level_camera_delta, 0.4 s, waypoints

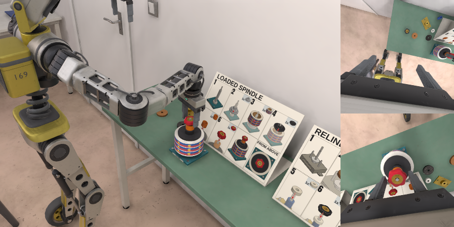R 82 722 966, 0 100 0, -56 0 83, 59. L -201 422 1306, 0 100 0, 63 0 -78, 110. Base. Camera 893, 0 58 81, 100 0 0

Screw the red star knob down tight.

R500501500500400500500 L500500500
